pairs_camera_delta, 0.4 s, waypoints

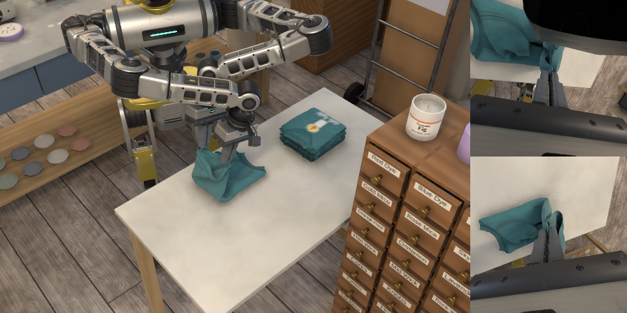R -24 4 1411, -27 74 62, -73 26 -63, 5. L -87 -38 1458, -9 87 48, -73 27 -63, 4. Base. Camera 1139, -2 -72 -70

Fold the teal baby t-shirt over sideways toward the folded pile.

R: position x=-2 y=+1 z=-1 grip=+2 | L: position x=-1 y=+1 z=-1 grip=+2 | base forward=+0 left=+0 turn_left=+0.5
